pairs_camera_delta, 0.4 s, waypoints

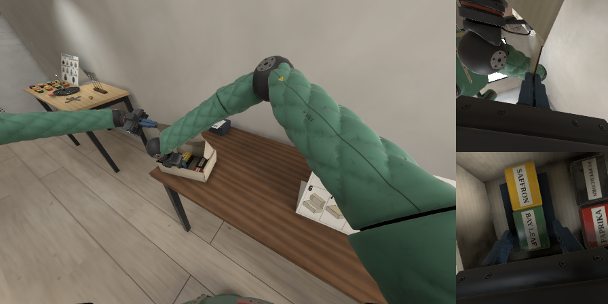R -268 68 820, 11 41 91, 96 19 -21, 70. L -326 -121 675, 96 19 -21, 26 -89 37, 2. Base. Head 0 41. Camera 629, 1 -74 -67

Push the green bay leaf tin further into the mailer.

R: position x=+26 y=-2 z=-37 rotation rx=-2.3 ry=-0.4 rz=+0.4 | L: position x=+0 y=+0 z=+0 rotation rx=+0.0 ry=-0.3 rz=+0.0 grip=+1 | base forward=+0 left=+0 turn_left=+0.0
